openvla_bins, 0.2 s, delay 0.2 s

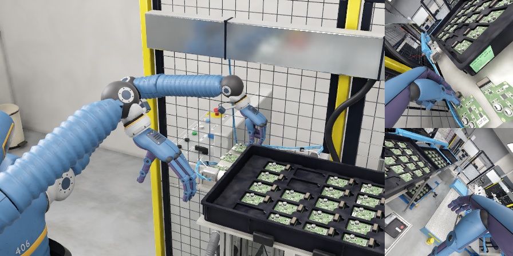R -66 139 1158, 1 90 44, 89 19 -42, 116, tips 15 -27 139, 23 111 142, 6 111 142, -11 111 137. L 226 63 1811, 0 89 45, -89 -21 41, 0, tips 16 -30 144, 16 -53 142, 6 -36 75, -9 -36 58. Camera 885, -2 -90 -44

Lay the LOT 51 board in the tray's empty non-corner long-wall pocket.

128 128 128 128 128 128 255 128 128 128 128 128 128 128 128 128 128 128 128 130 102 111 128 128 128 0 128 128 128 128 128 128 128 128 128 128 128 128
